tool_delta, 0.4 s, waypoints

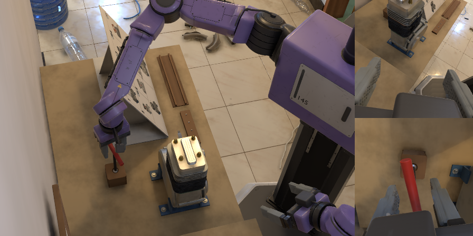R -129 1426 934, 0 100 1, 87 0 50, 48. L 313 1227 664, -53 59 61, 75 0 66, 94. Base. Camera 1592, 4 80 60, 100 -5 0

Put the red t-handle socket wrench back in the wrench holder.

R500500494500500500504 L500500500 B500500500
